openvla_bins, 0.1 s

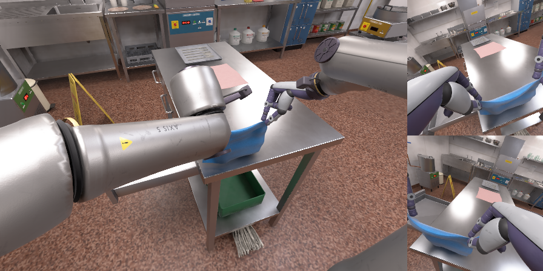R 189 -53 592, -33 73 60, -25 -68 69, 0, tips 17 38 137, 23 54 138, 5 32 80, -11 28 71. L 23 -14 550, 29 61 74, 37 64 -67, 0, tips 16 -41 138, 23 -56 138, 6 -34 89, -11 -28 70. Camera 1449, 0 -73 -69

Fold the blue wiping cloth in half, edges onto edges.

132 136 118 128 128 128 0 128 128 128 128 128 128 128 128 128 128 128 128 131 135 118 129 127 128 0 128 128 128 128 128 128 128 128 128 128 128 128
